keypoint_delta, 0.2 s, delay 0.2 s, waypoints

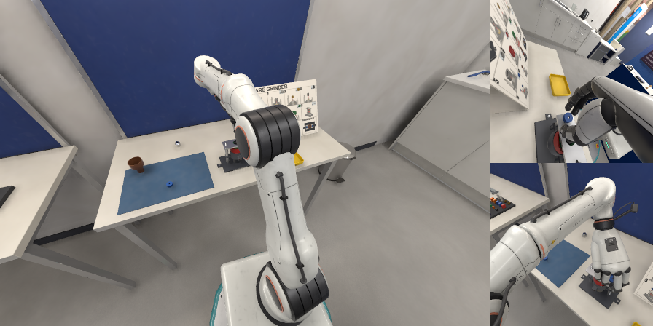R 3 443 604, 1 100 1, 94 0 -33, 36, tips 22 38 177, 34 95 178, 9 95 178, -14 57 94, -31 55 84. Camera 592, 0 72 70, 100 0 0

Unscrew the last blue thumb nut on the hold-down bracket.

R502501499502500498493501499t500503500i500498500m500498500r500501499l500500500
